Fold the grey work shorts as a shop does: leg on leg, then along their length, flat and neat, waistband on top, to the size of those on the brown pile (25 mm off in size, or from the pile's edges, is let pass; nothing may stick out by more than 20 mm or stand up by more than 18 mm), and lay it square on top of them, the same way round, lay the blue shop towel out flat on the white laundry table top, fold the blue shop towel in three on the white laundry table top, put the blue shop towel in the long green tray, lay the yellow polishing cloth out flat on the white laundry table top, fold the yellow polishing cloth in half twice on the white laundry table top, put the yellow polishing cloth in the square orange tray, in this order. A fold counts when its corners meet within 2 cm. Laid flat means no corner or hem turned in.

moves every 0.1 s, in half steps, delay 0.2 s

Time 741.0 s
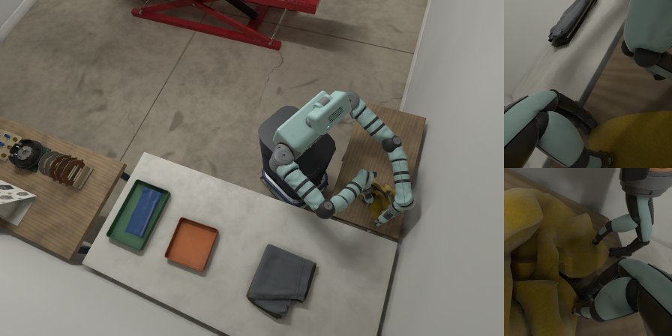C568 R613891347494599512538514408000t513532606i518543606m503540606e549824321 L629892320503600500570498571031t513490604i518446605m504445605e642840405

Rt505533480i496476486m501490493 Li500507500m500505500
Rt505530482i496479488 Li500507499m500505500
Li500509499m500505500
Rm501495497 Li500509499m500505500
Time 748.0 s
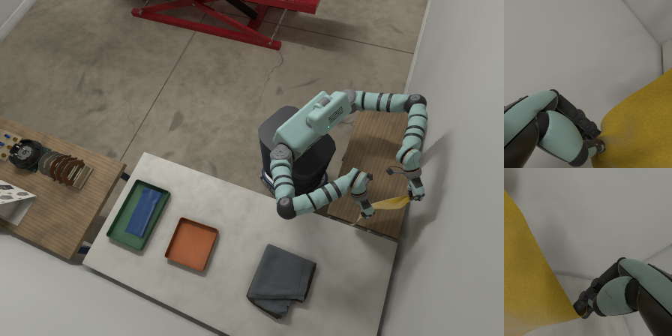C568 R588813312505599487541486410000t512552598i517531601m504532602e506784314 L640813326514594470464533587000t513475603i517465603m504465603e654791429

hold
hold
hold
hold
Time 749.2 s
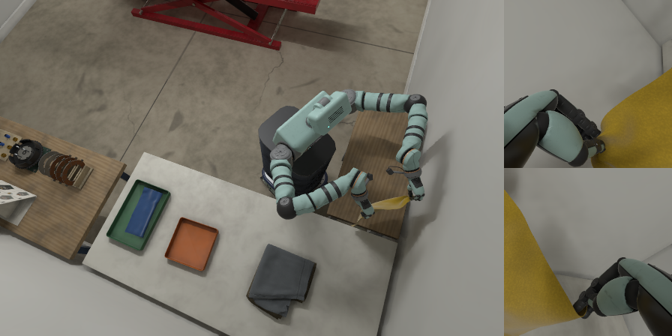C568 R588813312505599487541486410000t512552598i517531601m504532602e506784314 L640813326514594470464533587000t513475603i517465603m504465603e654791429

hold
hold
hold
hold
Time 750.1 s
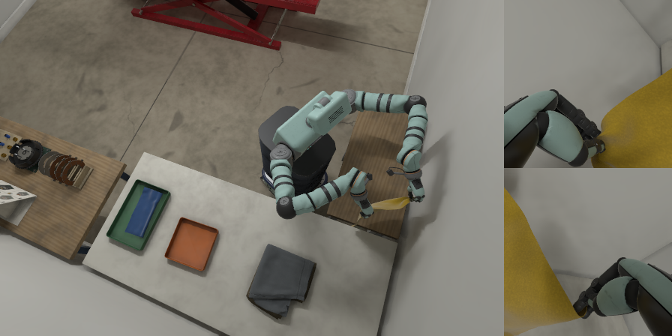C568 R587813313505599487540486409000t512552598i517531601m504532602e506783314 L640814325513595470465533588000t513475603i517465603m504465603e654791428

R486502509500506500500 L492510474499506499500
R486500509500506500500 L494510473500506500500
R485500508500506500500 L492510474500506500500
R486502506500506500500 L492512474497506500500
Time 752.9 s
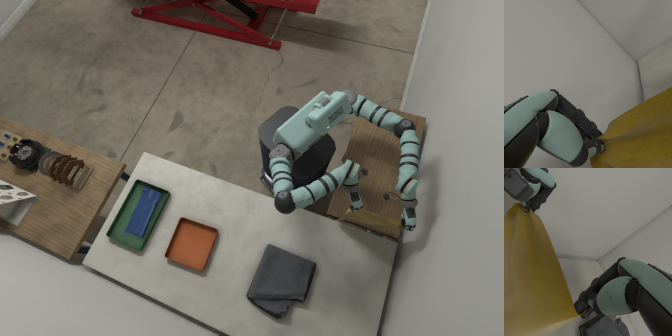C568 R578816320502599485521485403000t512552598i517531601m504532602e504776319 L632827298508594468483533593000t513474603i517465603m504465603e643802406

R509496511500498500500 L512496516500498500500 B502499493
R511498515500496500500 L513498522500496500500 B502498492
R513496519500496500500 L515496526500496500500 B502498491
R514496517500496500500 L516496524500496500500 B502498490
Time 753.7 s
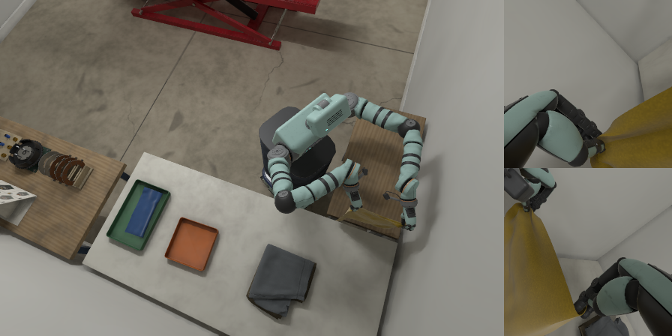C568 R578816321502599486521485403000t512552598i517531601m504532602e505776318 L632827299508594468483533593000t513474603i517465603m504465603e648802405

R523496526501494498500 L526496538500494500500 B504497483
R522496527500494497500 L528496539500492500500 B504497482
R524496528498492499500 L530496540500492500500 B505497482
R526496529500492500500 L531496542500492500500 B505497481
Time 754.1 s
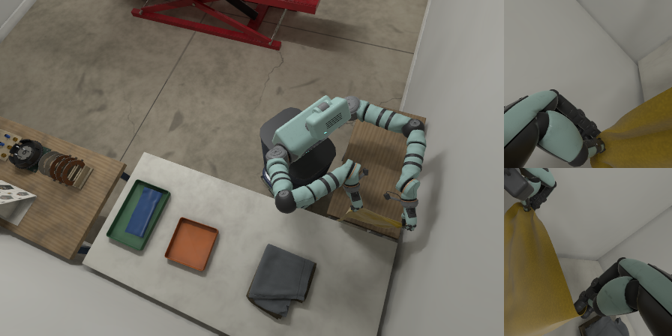C568 R579816321502599486521486403000t512552598i517531601m504532602e505775319 L632827298507594468483533593000t513474603i517465603m504465603e652800404

R528498527500492500500 L534498543500492500500 B505497480
R528498531500492500500e535508502 L535498545501492498500 B506496480
R529498533500492500500 L534496546503492499500 B506496479
R529498530501490498500 L535498546502492501500 B506496478
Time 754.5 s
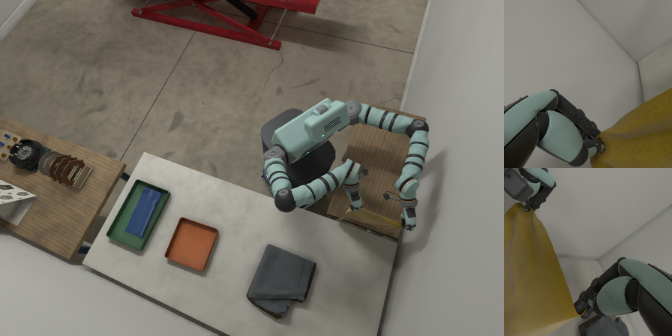C568 R578816321502599485521485403000t512552597i517531601m504532602e504773319 L632827299507594467483534593000t513474603i517465603m504465603e656800403

R530496532501490498500 L537496548500492500500 B506496477
R531496534500492500500 L538496550500492500500 B506496477
R532496534500490500500 L538496551502490501500 B506496477
R532498533500490500500 L540498553502490501500 B506496476
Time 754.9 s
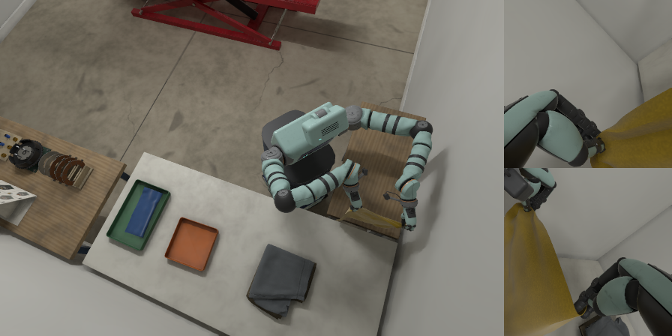C568 R578817321502599486521486403000t512552597i517531601m504532602e504774319 L632827298507594467483533593000t513474603i517465603m504465603e659800401

R533498532501490498500 L539498551501490498500e515492550 B506496476
R533498534499490497500 L540496551501490498500 B506496476
R531496534498490499500 L538496551502490501500 B506495476
R532496536500490500500 L538496552502492501500 B506495476
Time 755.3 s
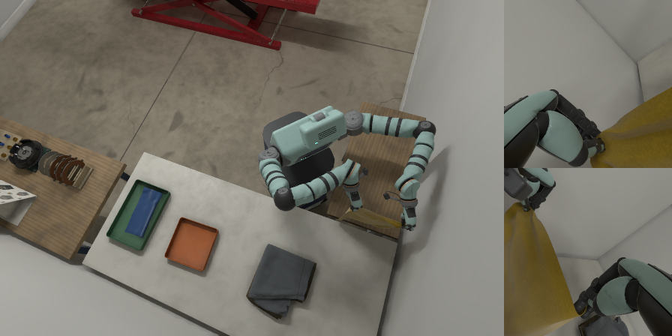C568 R578817321502599486521486403000t512552597i517531601m504532602e504773320 L632827299507594467483533593000t513474603i517465603m504465603e662799400

R531498535501490498500e537508505 L537496552501492498500 B506496476
R532496534501490498500 L538496552501490498500 B507496476
R532498533501490498500 L541496551500490500500 B507496476
R531500532500492500500 L538500547502490501500 B506496476
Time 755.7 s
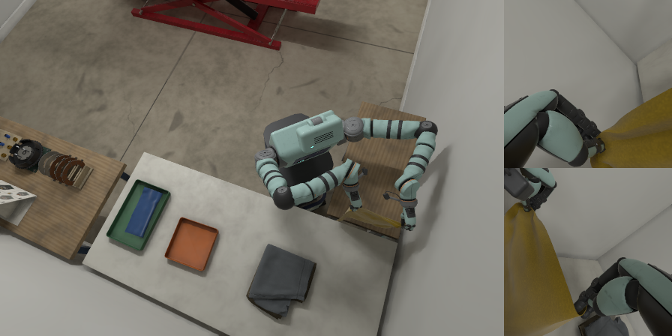C568 R578816321502599485521485403000t512552597i517531601m504532602e504773322 L631827299507594467484533593000t513474603i517465603m504465603e663798400

R530496531500492500500 L537498548502490501500 B506496477
R528496532501490498500e532512506 L537494549500492500500 B506496478
R528496533501490498500 L536494548500492500500 B506496478
R529496531500492500500 L533496546502492501500 B505496478
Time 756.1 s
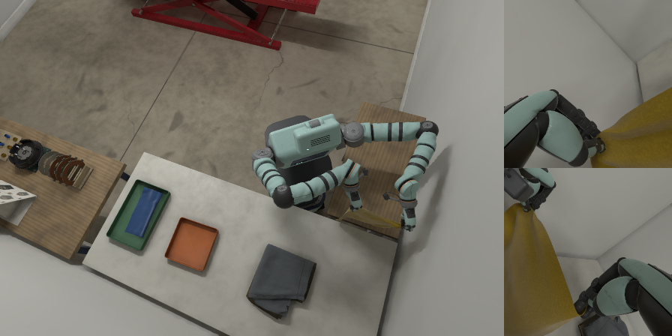C568 R578817321502599486520486403000t512552597i517531601m504532602e503773323 L631827298507594468483533593000t513474603i517465603m504465603e663797399

R528498530500492500500 L534498544502492499500 B505496479
R526496531499492498500 L533498545500492498500 B506496480
R527496528498492498500 L532496542500492500500 B505497480
R525498526500492500500 L529496539500492500500 B505497481
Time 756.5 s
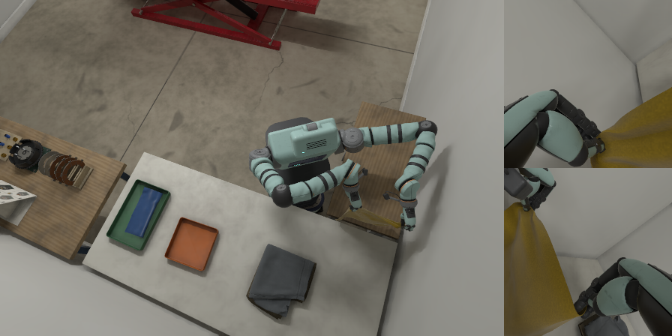C568 R578817321501599486520486403000t512552597i517531601m504532602e502774324 L631827298507594468484533593000t513474603i517465603m504465603e662797400

R523498527500492500500 L529496538500492500500 B505497482
R520498524500494498500e524512504 L526496535502494500500 B504497483
R519496521500494498500 L525496534502494500500 B504497484
R519496521500494500500 L521496533500494498500 B504497486
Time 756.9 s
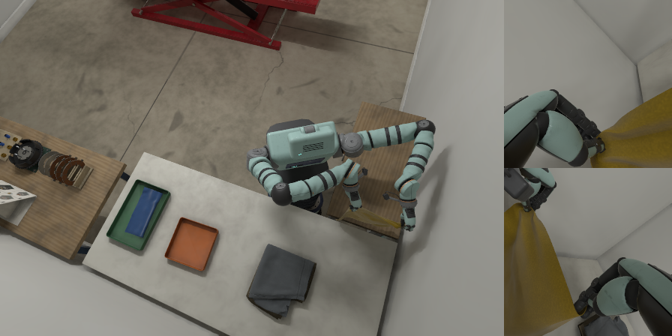C568 R578817321502599485520485403000t512552597i517531601m504532602e502774326 L631827298507594467484533593000t513474603i517465603m504465603e660797400

R517496520500494500500 L520496529500494498500 B504498487
R516498520500494500500 L521496527500494500500 B503498487
R514498518500496500500 L519496524 B503498488
R511496515500496498500 L516496524500496500500 B503498490
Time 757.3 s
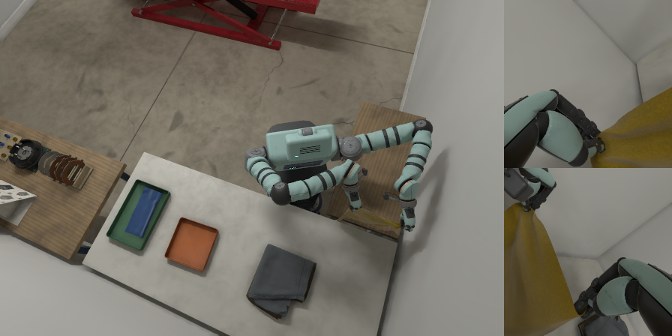C568 R578816321502599486520486403000t512552597i517531601m504532602e501775327 L631827298507594468484533593000t513474603i517465603m504465603e657797401

R509496513500496498500 L512496519 B502499492
R509498513 L509496515500498500500 B502499493
R509498513500498500500 L509496515500498500500 B502499493
R505496508 L507498513 B501499495
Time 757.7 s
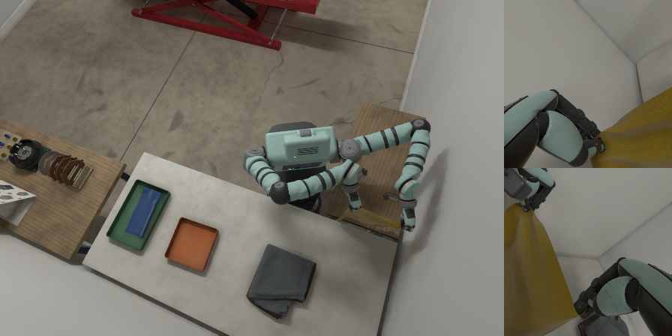C568 R577816320502599486520486403000t512552597i517531601m504532602e501775327 L631827298507594468484533593000t513474603i517465603m504465603e656797402

R502496506500498500500 L503498510502498500500 B501499497
L501496508 B501499498
hold
L498496502
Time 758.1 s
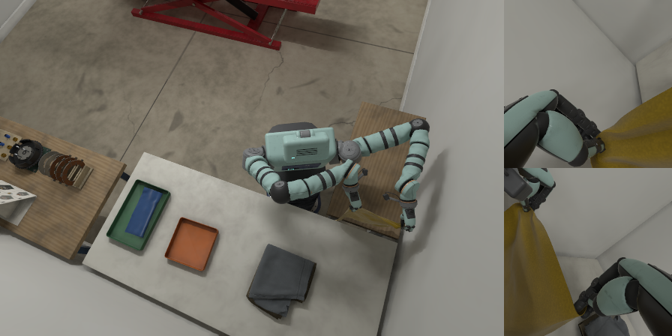C568 R578816321502599486519486403000t512552597i517531601m504532602e501775328 L631827298506595468484533593000t513474603i517465603m504465603e654797402

hold
L498496502498500498500
hold
hold
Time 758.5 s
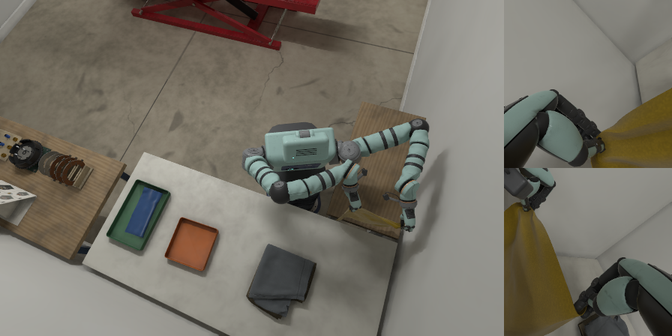C568 R577816320502599486520486403000t512552597i517531601m504532602e500775328 L631827298506595468484532593000t513474603i517465603m504465603e654797402

hold
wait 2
E512500
E538500
E567500
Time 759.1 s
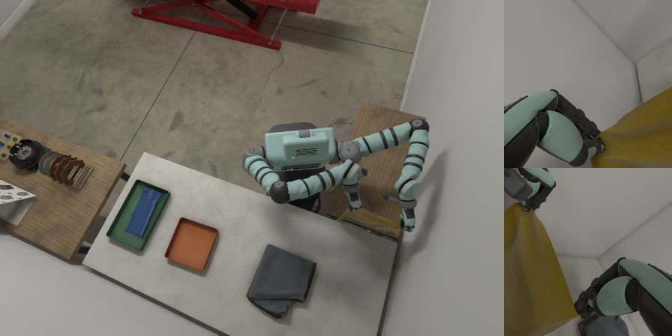C568 R577816320502599486520486403000t512552597i517531601m504532602e500775328 L631827298507594468484533593000t513474603i517465603m504465603e654797402

E584500
E579500
E554500
hold
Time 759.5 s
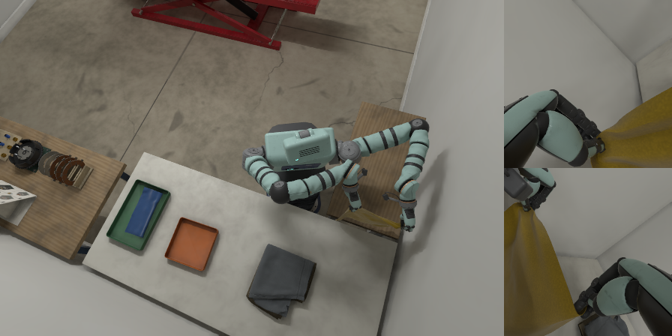C568 R577816320502599486520486403000t512552597i517531601m504532602e500775328 L631827298507594468484533593000t513474603i517465603m504465603e654797402

hold
hold
hold
hold
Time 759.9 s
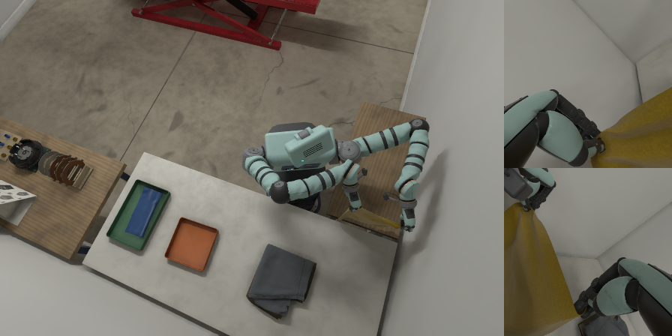C568 R577817321502599486520486403000t512552597i517531601m504532602e500775328 L631827298507594468484533593000t513474603i517465603m504465603e654797402

hold
R495504493500502500500 L495504493
R489512483500506500500 L490512481500502500500
R485520472500508500500 L486522470
R485524465498510499500 L483528464500502500500
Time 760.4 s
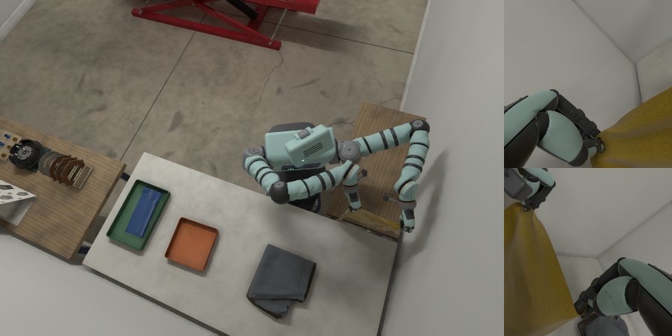C568 R577818319501599486518486403000t512552597i517531601m504532602e500776328 L630828296507594468485533593000t513474603i517465603m504465603e654797401

R485526463498510499500 L483530464
R485528465500510500500 L484530467500502500500
R486530466500510500500 L485528465500504500500
R485532465500510500500 L484528462
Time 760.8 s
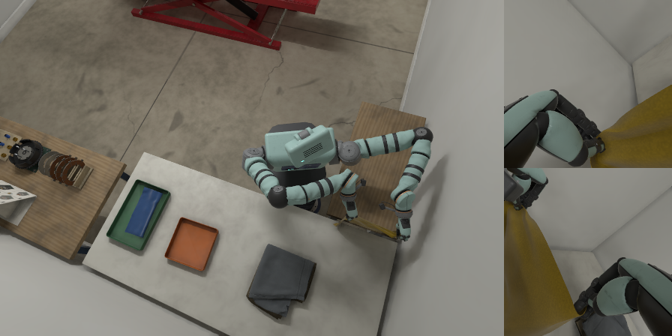C568 R574824311501599486511486402000t512552597i517531601m504532602e498779324 L627835288506595468486532594000t513474603i517465603m504465603e656797392

R485532465498510499500 L481530463
R485532465498510499500 L481530463
R485530465500510500500e499532481 L481530463500502500500
R485532463500510500500 L483528464
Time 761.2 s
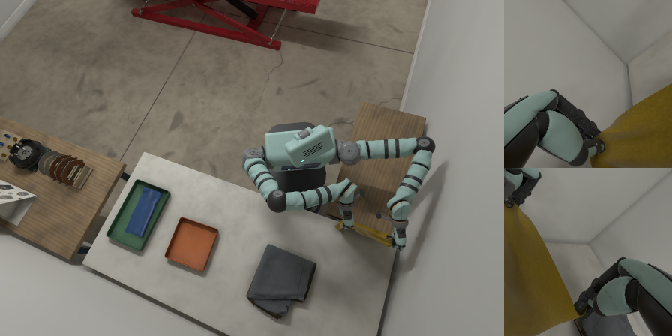C568 R571832303500599485503485401000t512552597i517531601m504532602e497783321 L623843279506595468487532594000t513474603i517465603m504465603e656799381

R485532463500510500500 L485528465500502500500
R485534465498510499500 L486530466
R484534467498508499500 L486530466500502500500
R485536465500508500500 L486530466
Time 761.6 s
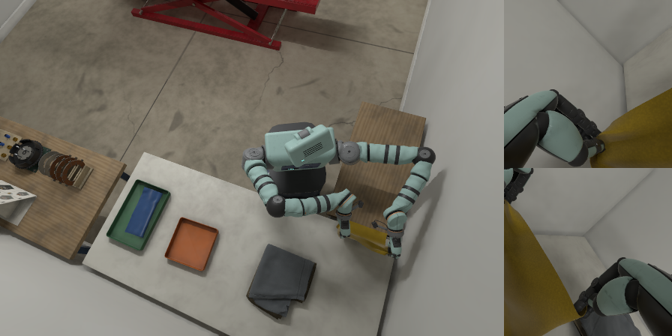C568 R568840294498599486495486401000t512552597i516531600m504532602e496789317 L620850271505595469489531594000t513474603i517465603m504465603e656802370

R487534464500508500500 L485530465501502498500
R488532467500508500500 L485530465
R486532466498508499500 L485532465500500500500
R485532468498508499500 L484534467502500501500
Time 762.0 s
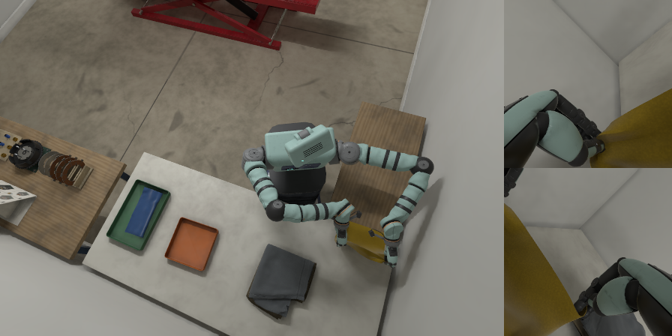C568 R565848286497599486489486402000t512552597i516531600m504532602e495795315 L617858262505595470490530595000t513474603i517465603m504465603e654806360

R483534468500508500500 L485532468e481518454
R482534470500508500500 L486532466
R482532470498508499500 L486530466501500498500
R482530470498508499500 L485528468503502499500
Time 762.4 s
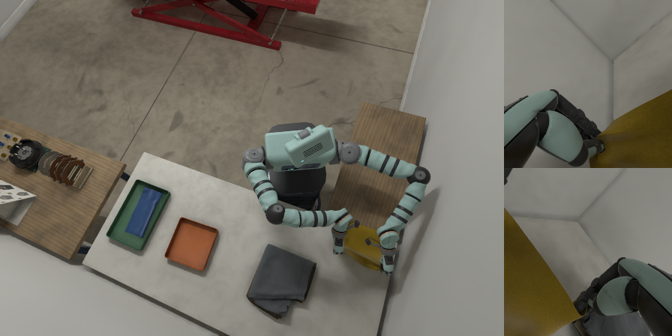C568 R562857278496599487483486402000t512552597i516531600m504532602e494801313 L614866254504596471490529595000t513474603i517465603m504465603e650810351

R484528469500506500500 L484528467
R487528468500506500500 L484528467500500500500
R486530466498508499500 L484526467502500501500
R483530464498508499500 L484522469
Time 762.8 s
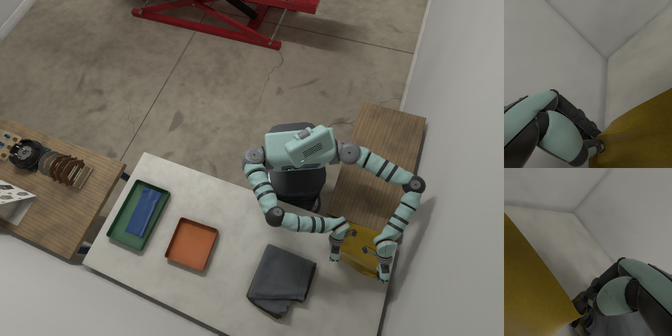C568 R559864271496599487477486404000t512552597i516531600m504532602e494807311 L611874246504596473491527596000t513474603i517465603m504465603e646815343

R483530464498508499500 L487518473500500500500
R485530465500508500500 L489516474
R485530465500506500500 L490514477501500498500
R483530464498506499500 L487514477503500499500
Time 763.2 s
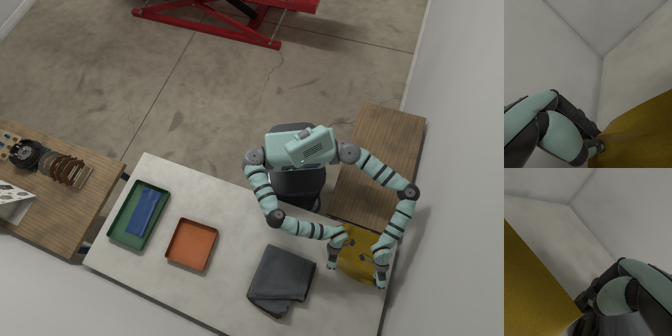C568 R556872262495599487471486405000t512552597i516531600m504532602e494814310 L608880239504597474491526596000t513474603i517465603m504465603e641820336

R483530464498508499500 L488512476
R483528464498508499500 L490508477500500500500
R484528462498506499500 L491508479502500501500
R485528463498506499500 L492506480
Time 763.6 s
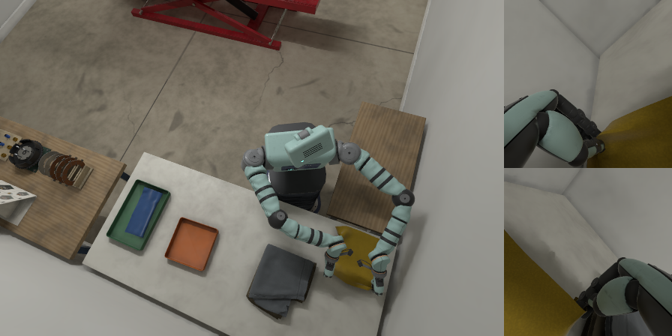C568 R552879254494599487466486407000t512552597i516531600m504532602e496820311 L606884233504597476491524597000t513474603i517465603m504465603e635823331

R488520471498506499500 L492504485
R489510483 L493502492
R492502494497502501500 L495498497
R496498500 L497496501
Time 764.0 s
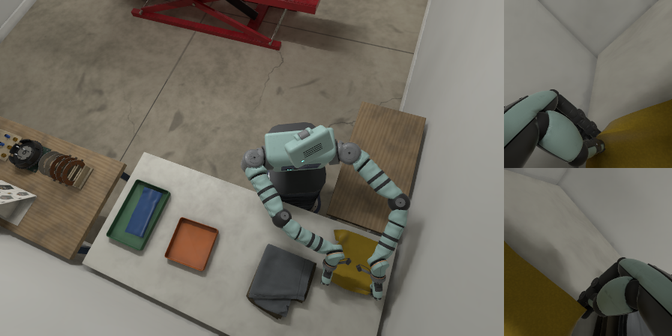C568 R550885246494599488462486409000t512552597i516531600m504532602e500827313 L604886229503597477491523597000t513474603i517465603m504465603e631825327

R496496503500500500500
hold
hold
hold
